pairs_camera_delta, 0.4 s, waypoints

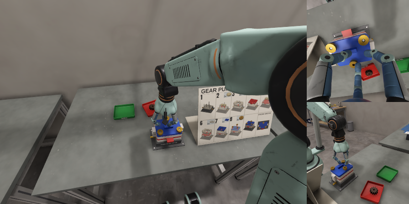R 50 92 580, 0 72 69, -82 -40 42, 35, tips 0 -26 146, 22 13 146, -22 13 147. Base. Camera 619, 0 -71 -70

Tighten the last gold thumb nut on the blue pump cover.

position x=+7 y=-9 z=+9 rotation rx=+0.0 ry=-36.2 rz=-35.0 grip=-1 thumb thumb_x=+0 thumb_y=+0 thumb_z=+0 index index_x=+0 index_y=+0 index_z=+0 middle middle_x=+0 middle_y=+0 middle_z=+0
